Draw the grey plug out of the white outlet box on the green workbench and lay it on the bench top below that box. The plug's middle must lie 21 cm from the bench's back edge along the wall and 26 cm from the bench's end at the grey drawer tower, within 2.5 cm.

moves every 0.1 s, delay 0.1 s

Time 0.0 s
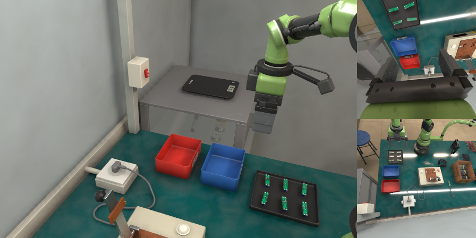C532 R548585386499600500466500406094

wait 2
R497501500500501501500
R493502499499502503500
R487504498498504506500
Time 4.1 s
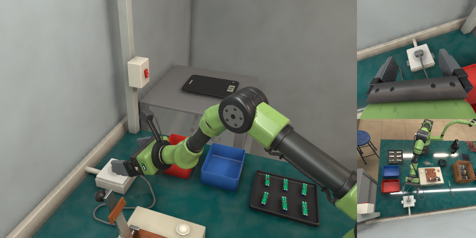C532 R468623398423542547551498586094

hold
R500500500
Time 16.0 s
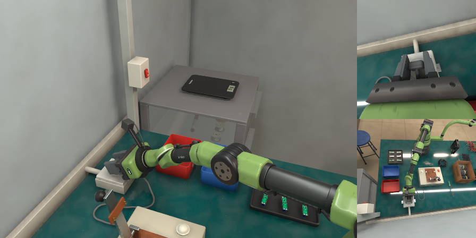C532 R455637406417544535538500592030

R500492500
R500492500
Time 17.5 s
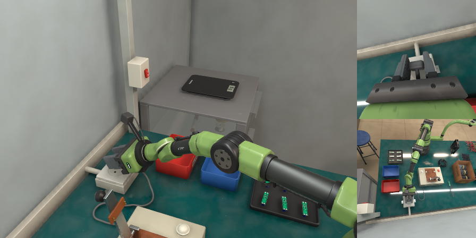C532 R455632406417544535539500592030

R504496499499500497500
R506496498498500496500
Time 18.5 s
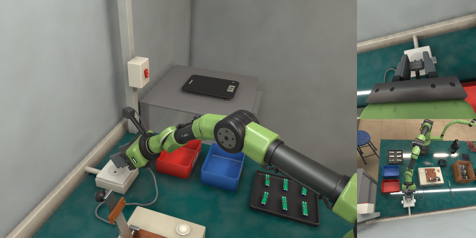C532 R461629404424557532539500592030

R515498494496501490500
R516499494496501490500
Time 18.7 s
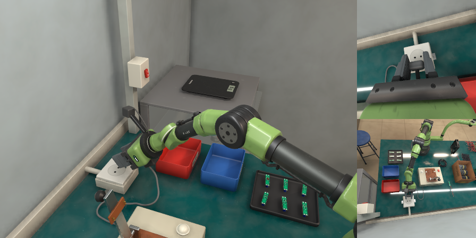C532 R463629403428562530539500592030

R516501494495501490500
R517502494495502489500
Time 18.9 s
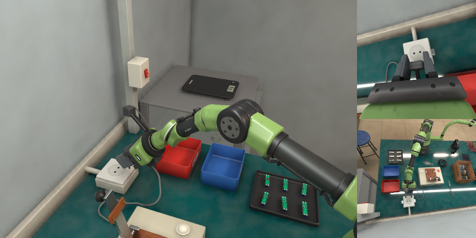C532 R466628402432568529540500592030

R517502494495502489500
R518504494495502488500
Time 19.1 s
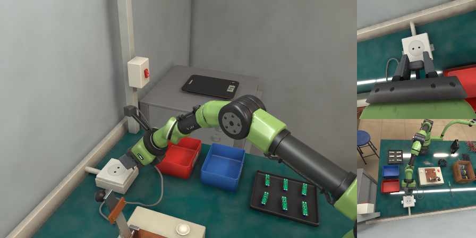C532 R469629401437573528541500591030

R518504494495502488500
R517506494495503488500
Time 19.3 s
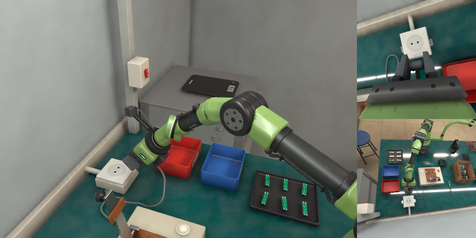C532 R471629400442577526541500591030

R516507494495503489500
R515508494494503489500
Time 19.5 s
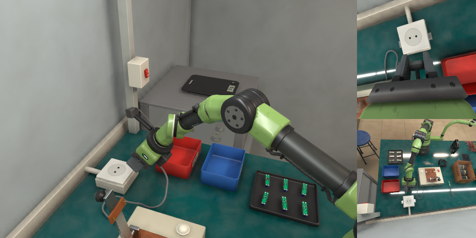C532 R474630399448582525543500590030

R515509495494503489500
R514509495494504488500
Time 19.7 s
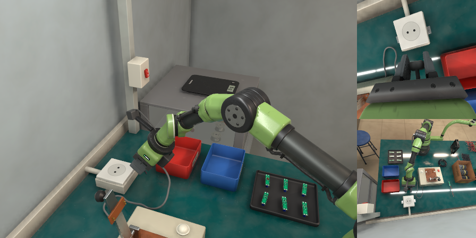C532 R476631399452584524544500590030

R513511496494504489500
R511511496494504489500
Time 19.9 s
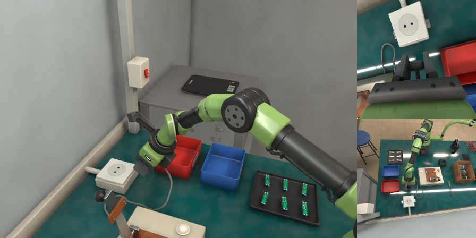C532 R479633398459589521546500589030

R510512496494504490500
R509512496495505490500
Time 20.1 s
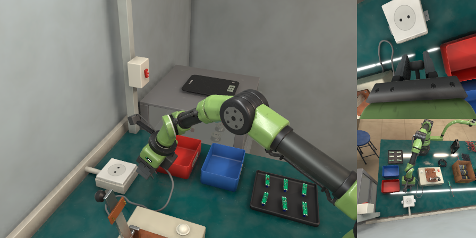C532 R481635397465592519548500588030

R508513497495505491500
R506513498495505491500
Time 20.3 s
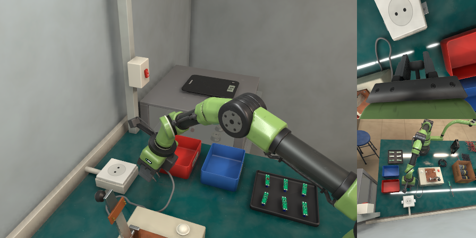C532 R482637397470594517550500587030

R505513498495505492500
R504512499495504493500
